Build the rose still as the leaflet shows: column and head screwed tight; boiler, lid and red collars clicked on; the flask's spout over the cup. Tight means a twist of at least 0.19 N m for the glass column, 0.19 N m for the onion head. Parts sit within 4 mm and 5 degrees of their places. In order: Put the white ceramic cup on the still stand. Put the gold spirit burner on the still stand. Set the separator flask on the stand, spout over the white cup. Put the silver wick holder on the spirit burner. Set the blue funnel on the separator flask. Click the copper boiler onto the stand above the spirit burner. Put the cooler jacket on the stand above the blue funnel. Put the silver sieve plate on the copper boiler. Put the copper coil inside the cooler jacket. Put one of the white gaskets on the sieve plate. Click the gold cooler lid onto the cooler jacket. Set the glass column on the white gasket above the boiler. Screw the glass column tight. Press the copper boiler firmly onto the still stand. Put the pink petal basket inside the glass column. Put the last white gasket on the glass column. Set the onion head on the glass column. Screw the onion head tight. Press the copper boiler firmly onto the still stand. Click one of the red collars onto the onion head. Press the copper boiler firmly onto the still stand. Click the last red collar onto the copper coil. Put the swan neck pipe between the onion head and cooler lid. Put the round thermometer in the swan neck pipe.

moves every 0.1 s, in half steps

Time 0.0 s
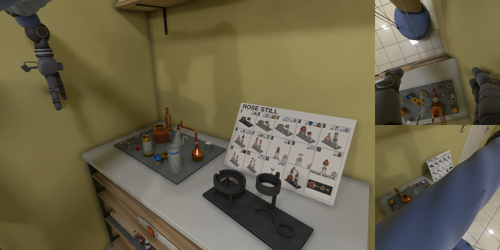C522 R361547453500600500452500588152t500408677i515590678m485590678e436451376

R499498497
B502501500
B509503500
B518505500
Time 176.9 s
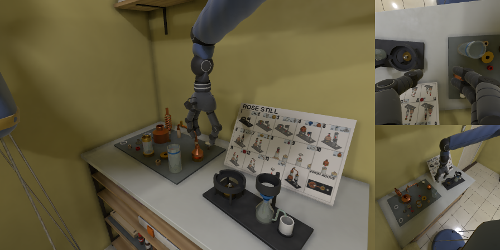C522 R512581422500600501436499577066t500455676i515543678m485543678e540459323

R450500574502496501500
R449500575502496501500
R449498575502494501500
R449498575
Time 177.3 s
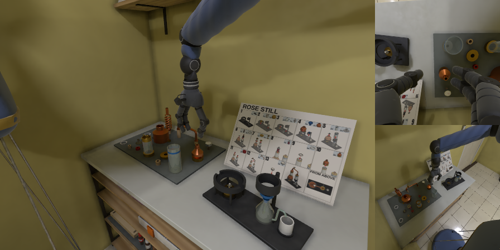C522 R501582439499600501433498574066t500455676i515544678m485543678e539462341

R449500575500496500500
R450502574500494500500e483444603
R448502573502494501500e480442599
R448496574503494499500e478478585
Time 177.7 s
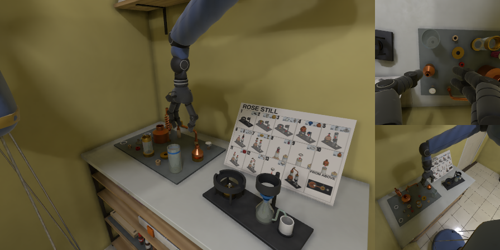C522 R491583455498600501430498572066t500455676i515544678m485544678e536455363

R448500573502494501500e479508574
R452502570e477512573
R456496572502496501500
R452500574502494501500
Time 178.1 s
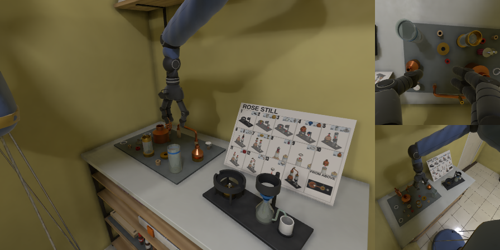C522 R481583470498600501428497569066t500455676i515544678m485544678e530456380

R449502575503494499500
R448500577501496498500t500499500i500501500m500501500
R452502574500496500500
R453506573502496501500e461508570
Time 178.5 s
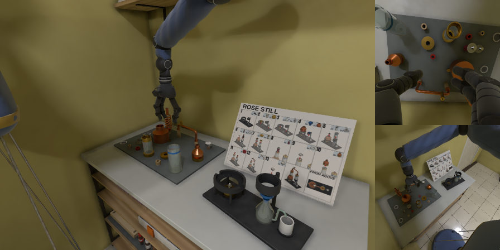C522 R471584487497600501425497567067t500454676i515544678m485544678e522459396

R451510572503496499500e456506570
R449514571503496499500
R451520567
R457528559
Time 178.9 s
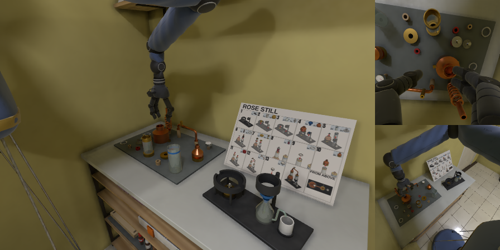C522 R461589502497600502424497565067t500454676i515544678m485544678e512462411

R465530548
R472530538
R480528528
R484524519e480518522
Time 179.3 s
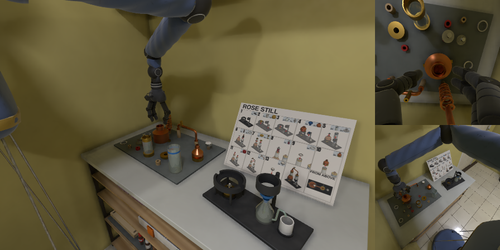C522 R456596509497600502424497565067t500454676i515544678m485544678e505467419

R491518509e487510513
R495512502e492510507
R498504499
hold
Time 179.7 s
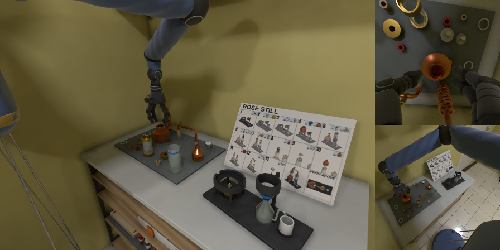C522 R456598510497600502424497565067t500454676i515544678m485544678e504469421

hold
hold
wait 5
R497502501t500501500i500499500m500499500
R498508499t500500501i500500501m500500501
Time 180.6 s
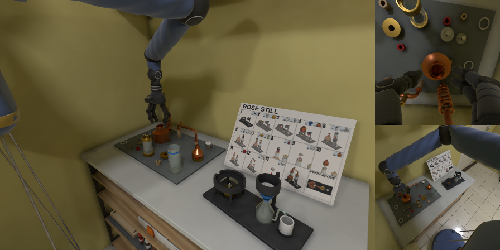C522 R456599510497600502424496565067t500454676i515544678m485544678e504469421

R499512497t500505500i500496500m500496500
R499514497t500503500i500497500m500497500
R499518497t500505499i500496499m500496499
R499520497t500513498i500490499m500490499
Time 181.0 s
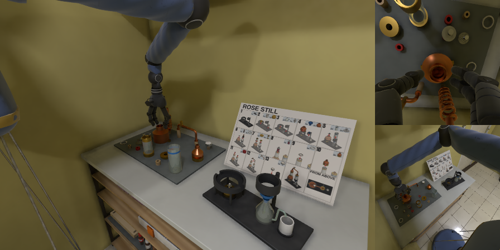C522 R456603510498600502424497565059t500459676i515541678m485541678e503471421

R498516499t500501500i500499500m500499500
R496512498t500508499i500493500m500493500
R496508498t500497501i500500501m500500501
R498504499
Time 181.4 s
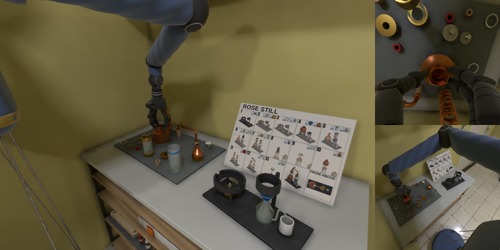C522 R456606509497600502424497565048t500464676i515535678m485535678e503474421

hold
Ri500501500m500501500
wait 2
Rt500505500i500495500m500495500
hold
Ri500495500m500495500
